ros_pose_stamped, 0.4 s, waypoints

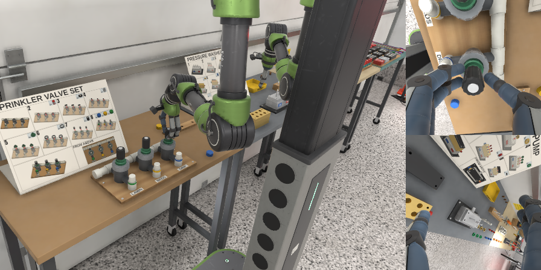R 388 -486 261, 53 -46 -71, 53 -47 71, 126, tips 0 -75 146, 12 74 147, -12 74 147. L 381 103 126, 0 1 -100, 98 -21 0, 28, tips 0 25 145, 12 -21 146, -12 -21 147. Camera -432 893 792, 55 -67 -50, -73 -67 11
right_pose: {position: {x: 0.3882, y: -0.4858, z: 0.2610}, orientation: {x: 0.841, y: 0.383, z: 0.159, w: 0.347}}
right_gripper: {position: 0.1261}
right_thumb: {thumb_x: 0.0000, thumb_y: -0.0749, thumb_z: 0.1456}
right_index: {index_x: 0.0115, index_y: 0.0737, index_z: 0.1467}
right_middle: {middle_x: -0.0115, middle_y: 0.0737, middle_z: 0.1467}
left_pose: {position: {x: 0.3812, y: 0.1030, z: 0.1264}, orientation: {x: -0.778, y: -0.628, z: -0.003, w: 0.003}}
left_gripper: {position: 0.0284}
left_thumb: {thumb_x: 0.0000, thumb_y: 0.0246, thumb_z: 0.1454}
left_index: {index_x: 0.0115, index_y: -0.0206, index_z: 0.1464}
left_middle: {middle_x: -0.0115, middle_y: -0.0213, middle_z: 0.1467}

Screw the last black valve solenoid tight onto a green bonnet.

right_index: {index_x: 0.0115, index_y: 0.0736, index_z: 0.1468}
right_middle: {middle_x: -0.0115, middle_y: 0.0736, middle_z: 0.1468}
left_pose: {position: {x: 0.3811, y: 0.1029, z: 0.1263}, orientation: {x: -0.778, y: -0.629, z: -0.002, w: 0.003}}
left_gripper: {position: 0.0436}
left_thumb: {thumb_x: 0.0000, thumb_y: 0.0305, thumb_z: 0.1453}
left_index: {index_x: 0.0115, index_y: -0.0297, index_z: 0.1463}
left_middle: {middle_x: -0.0115, middle_y: -0.0299, middle_z: 0.1467}
